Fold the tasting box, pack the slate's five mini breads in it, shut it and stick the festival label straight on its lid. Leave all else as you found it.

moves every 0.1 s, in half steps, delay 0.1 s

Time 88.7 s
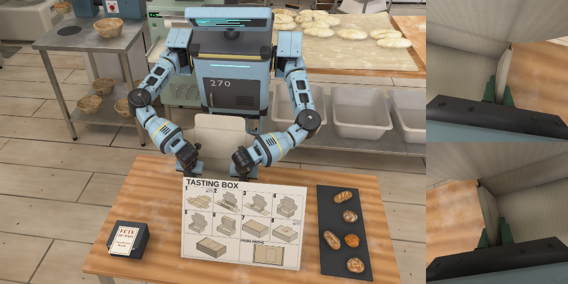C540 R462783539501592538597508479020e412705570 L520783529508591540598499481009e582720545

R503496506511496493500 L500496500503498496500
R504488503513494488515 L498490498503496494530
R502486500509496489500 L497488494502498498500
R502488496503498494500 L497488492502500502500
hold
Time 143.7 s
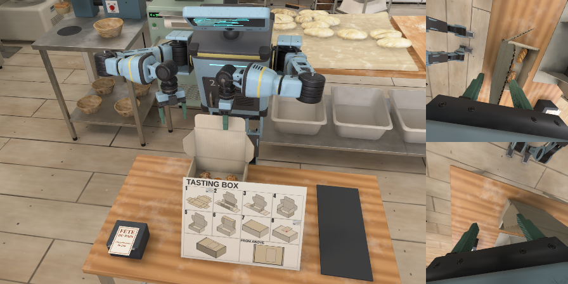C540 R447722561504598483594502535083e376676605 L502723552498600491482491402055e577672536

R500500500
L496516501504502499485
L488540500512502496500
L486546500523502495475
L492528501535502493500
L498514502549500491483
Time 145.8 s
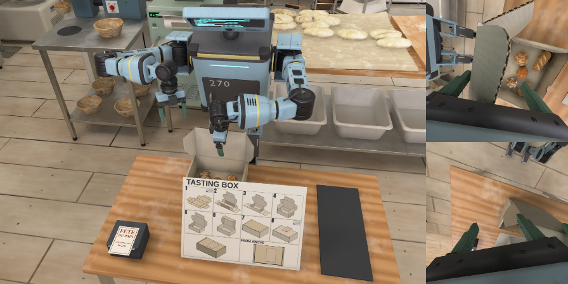C540 R447722561504598483594502534083e376677605 L498740542508594534482535408108e570690535

L507552523516500498500
L510556527521498495500
L510556527523498493500e499542504
L510554527525498492500e497540507
L505534507506496497500
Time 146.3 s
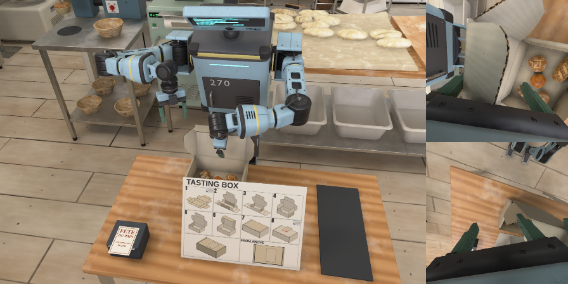C540 R447722562504598483594502534083e376677605 L499744550512581558482559421110e567698536

L496498472472496502500
L491458455449496508500
L490420461441498513500
L495400477441500513500e526402498
L498404488447500512500e521410503
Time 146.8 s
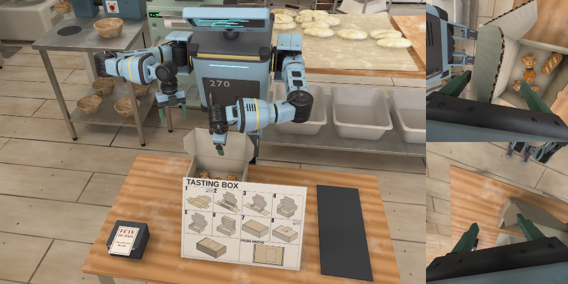C540 R447722561504598483594502534083e376676605 L498733543507594533481534408108e571683535

L501416504451500511487e524418509
L508428525449500511500e520428511
L510450541453500509460e516438512
L513484549463498507466
L509504537477500505500
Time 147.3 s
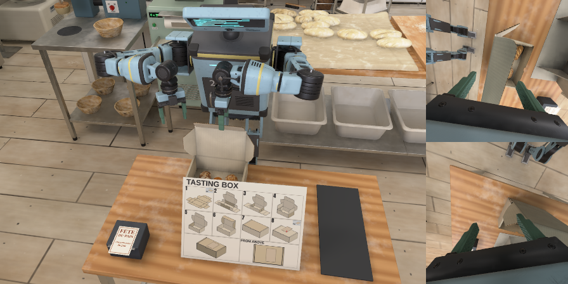C540 R447722561504598483594502534083e376677605 L499715549498599488480488403073e575665538

L505516518
L500518502
L500522498
L499532494500500500507
L498548488
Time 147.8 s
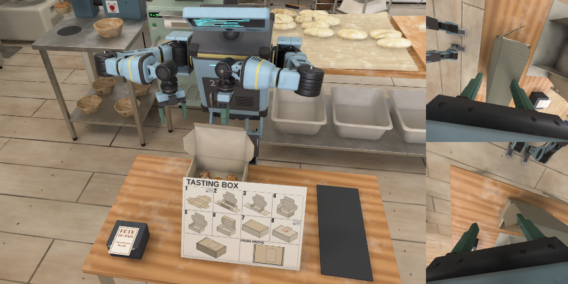C540 R447722561504598483594502534083e376677605 L500719552496598481480481404062e575667537

L496556484502500500493
L496550484508500497500
L496542486512500496479
L498538488516500498500
L499538492516500498481
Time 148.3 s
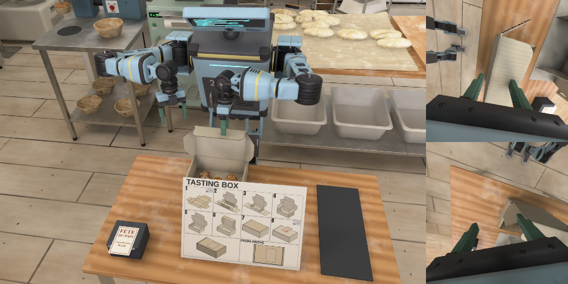C540 R447722561504598483594502534083e376677605 L499731548497599486480485403042e576676535

L500538500
L501536508504500497485
L502530512
L501524510500500500492
L501520506500500500493
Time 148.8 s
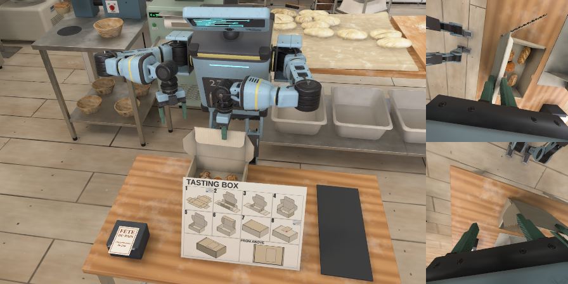C540 R447722561504598483594502534083e376677605 L499738549498600491480491402009e575680535

L500516502
hold
L500514500
Le500500500
hold
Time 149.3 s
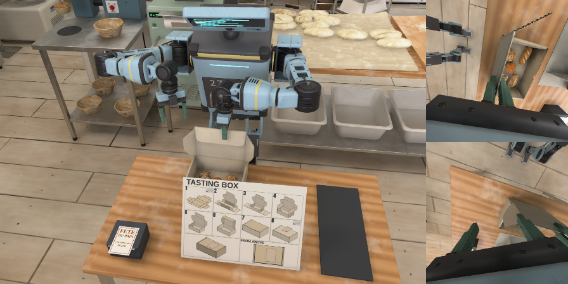C540 R447722561504598483594502534083e376677605 L499739550498600491480491403008e575680535

hold
hold
hold
L500508498500500500513
L499498496
L499484492502498500531
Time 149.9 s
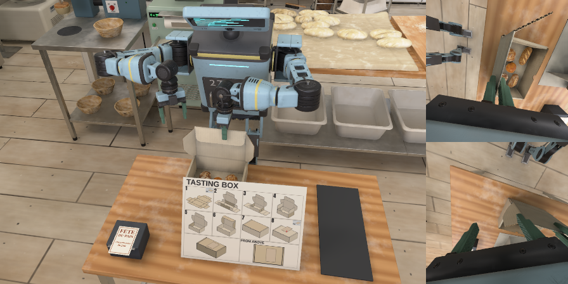C540 R447722561504598483594502534083e376677605 L499739550498600491480490403017e575680535

L500466486
L500452486500500500511
L499444492
L500438498
L501436506
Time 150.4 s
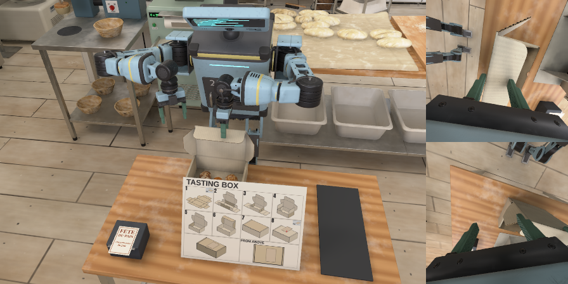C540 R447722561504598483594502534083e376676605 L499728547498600491480491402047e576673536

R506500499 L509448505500492502504
R516498498 L520476501501476504500e525482504
R525496494 L536496497499460506509e541486506
R533494491 L546502495499446510500
R539494490 L550502495500438512509
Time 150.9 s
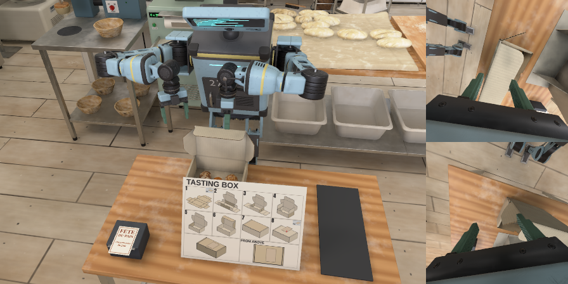C540 R451721560504598483594502534083e379675600 L505719547496599490502490401060e584668538

R543496492502502500500 L554506496502434512500
R536496495 L542504498501448510500
R518498497 L520502499501476504500
L502500500500494500500
hold
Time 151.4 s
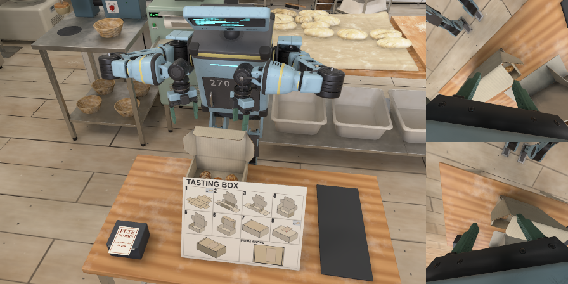C540 R459720559504599483594502534083e384674593 L515720547493599488543492410069e594670539

hold
R518498497 L522500497501474506509
R536496495 L544500496502450512514
R537494493 L548500495502448512500
R525496494 L540500496501460508500e545496518
